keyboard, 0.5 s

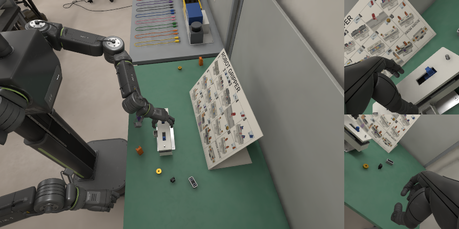R -265 710 134, 0 100 0, 100 0 8, 9, tips 15 24 91, 15 54 91, 5 37 62, -8 34 56, -18 33 50. L -94 784 466, 1 100 -1, -100 1 -9, 66, tips 12 0 104, 20 -78 105, 6 -78 105, -8 -34 52, -18 -34 47. Base. Camera 912, -5 83 56, 100 7 0

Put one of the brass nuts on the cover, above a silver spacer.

L> a1 r24 w10 ring 0 0 3 little 1 1 2
